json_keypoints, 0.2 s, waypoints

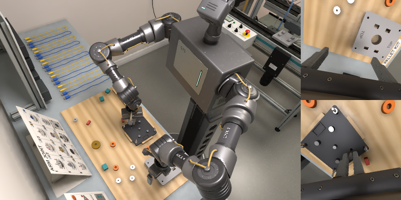R 371 -92 81, 0 0 -100, 94 -33 0, 12. L 408 262 155, 0 0 -100, -97 -24 0, 110. Base. Camera 715 572 1250, -35 -51 -79, -87 49 7
{"right": {"points": [371.1, -91.9, 200.9, 356.1, -87.1, 80.8, 386.7, -97.8, 81.0]}, "left": {"points": [407.8, 261.9, 275.3, 344.9, 246.1, 155.3, 471.1, 277.0, 155.4]}, "base": [0.0, 0.0, 0.000]}

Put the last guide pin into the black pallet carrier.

{"right": {"points": [370.0, -93.3, 188.8, 361.3, -89.9, 68.7, 380.5, -96.6, 68.8]}, "left": {"points": [408.1, 260.3, 275.7, 345.0, 244.6, 155.7, 471.3, 275.5, 155.7]}}
